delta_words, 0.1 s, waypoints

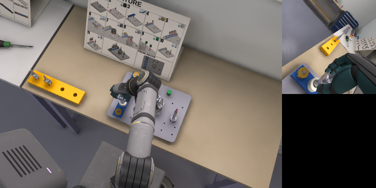R -69 1018 396, 2 100 -3, -93 3 37, 30, tips 13 18 105, 17 60 105, 4 60 104. Base. Camera 1126, 1 93 38, 100 -1 0

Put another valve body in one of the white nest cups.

R down 8 close 14t501510499i500496499m500495499 B500500500
